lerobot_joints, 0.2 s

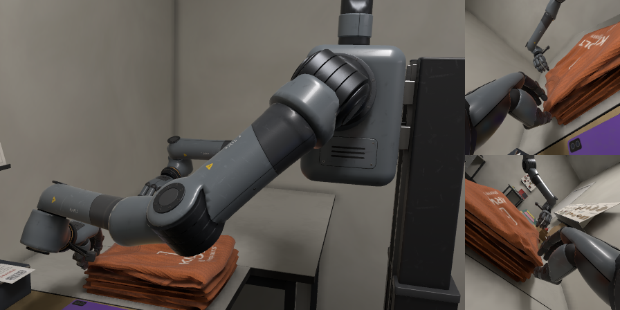R joints 33 32 -2 50 97 -88 -103, 607 -269 115, 19 46 -87, 2 88 47, 24, tips 17 27 123, 25 67 125, 6 67 125, -14 67 121. L joints 36 35 -37 72 111 -55 -88, 610 67 115, 20 -44 -87, -1 89 -46, 25, tips 17 -26 124, 25 -67 125, 6 -68 125, -14 -67 121. Torso joints 777. Base. Camera 39 955 550, 25 -95 -18, -97 -26 3
{"right_j1.pos": 33.2, "right_j2.pos": 32.2, "right_j3.pos": -2.1, "right_j4.pos": 50.3, "right_j5.pos": 96.6, "right_j6.pos": -87.8, "right_j7.pos": -102.7, "right_grip.pos": 25, "right_thumb_x.pos": 16.6, "right_thumb_y.pos": 26.6, "right_thumb_z.pos": 123.3, "right_index_x.pos": 25.4, "right_index_y.pos": 67.5, "right_index_z.pos": 124.6, "right_middle_x.pos": 5.6, "right_middle_y.pos": 67.5, "right_middle_z.pos": 124.5, "right_ring_x.pos": -14.4, "right_ring_y.pos": 67.4, "right_ring_z.pos": 121.2, "left_j1.pos": 35.5, "left_j2.pos": 34.7, "left_j3.pos": -36.9, "left_j4.pos": 71.9, "left_j5.pos": 110.7, "left_j6.pos": -54.5, "left_j7.pos": -87.7, "left_grip.pos": 26, "left_thumb_x.pos": 16.5, "left_thumb_y.pos": -26.4, "left_thumb_z.pos": 123.7, "left_index_x.pos": 25.4, "left_index_y.pos": -67.4, "left_index_z.pos": 124.8, "left_middle_x.pos": 5.6, "left_middle_y.pos": -67.5, "left_middle_z.pos": 124.7, "left_ring_x.pos": -14.4, "left_ring_y.pos": -67.3, "left_ring_z.pos": 120.8, "t1.pos": 777.2, "forward.pos": 0.0, "left.pos": 0.0, "turn_left.pos": 0.0}

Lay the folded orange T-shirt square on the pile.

{"right_j1.pos": 33.2, "right_j2.pos": 32.2, "right_j3.pos": -2.1, "right_j4.pos": 50.4, "right_j5.pos": 96.6, "right_j6.pos": -87.8, "right_j7.pos": -102.7, "right_grip.pos": 25, "right_thumb_x.pos": 16.8, "right_thumb_y.pos": 27.4, "right_thumb_z.pos": 123.3, "right_index_x.pos": 25.1, "right_index_y.pos": 66.7, "right_index_z.pos": 124.6, "right_middle_x.pos": 5.6, "right_middle_y.pos": 67.6, "right_middle_z.pos": 124.5, "right_ring_x.pos": -14.2, "right_ring_y.pos": 66.7, "right_ring_z.pos": 121.1, "left_j1.pos": 35.5, "left_j2.pos": 34.7, "left_j3.pos": -36.9, "left_j4.pos": 71.9, "left_j5.pos": 110.7, "left_j6.pos": -54.6, "left_j7.pos": -87.8, "left_grip.pos": 26, "left_thumb_x.pos": 16.7, "left_thumb_y.pos": -27.1, "left_thumb_z.pos": 123.6, "left_index_x.pos": 25.1, "left_index_y.pos": -66.7, "left_index_z.pos": 124.8, "left_middle_x.pos": 5.6, "left_middle_y.pos": -67.6, "left_middle_z.pos": 124.7, "left_ring_x.pos": -14.2, "left_ring_y.pos": -67.4, "left_ring_z.pos": 120.8, "t1.pos": 777.2, "forward.pos": 0.0, "left.pos": 0.0, "turn_left.pos": 0.0}
